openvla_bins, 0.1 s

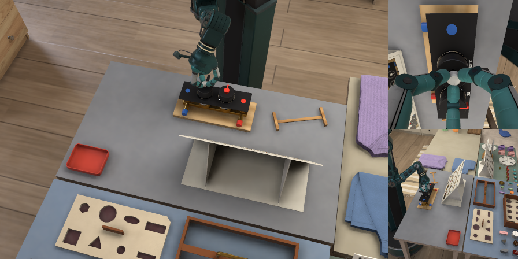R 34 -169 1478, 4 53 85, 71 -61 35, 15, tips 0 -15 152, 14 8 152, -14 8 152. Base. Camera 1321, -3 -52 -85

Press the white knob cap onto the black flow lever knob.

128 128 128 128 128 128 1 128 128 128 128 128 128 128 128 128 128 128 128
